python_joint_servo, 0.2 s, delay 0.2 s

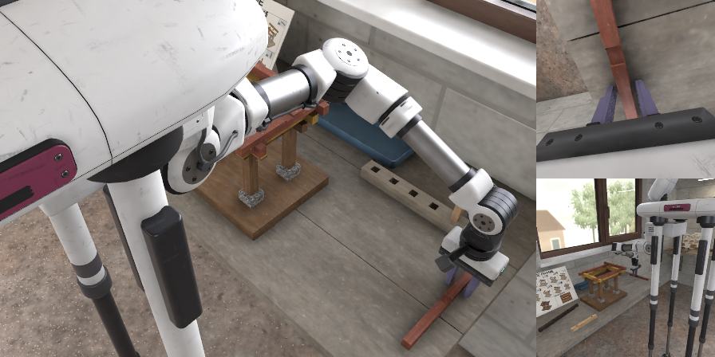R joints -7 84 115 91 97 66 -87, 650 -315 17, 0 0 -100, 0 100 0, 32. Torso joints 685. Base. Camera -30 -476 925, 48 51 -72, 72 -69 -1
arm.servo_j([-0.115, 1.464, 2.000, 1.584, 1.693, 1.145, -1.522])
arm.gripper.move(0.032)
torso.move(0.685)
base.move(0.000, 0.000, 0.000)

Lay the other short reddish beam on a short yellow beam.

arm.servo_j([-0.114, 1.462, 2.001, 1.582, 1.696, 1.142, -1.522])
arm.gripper.move(0.000)
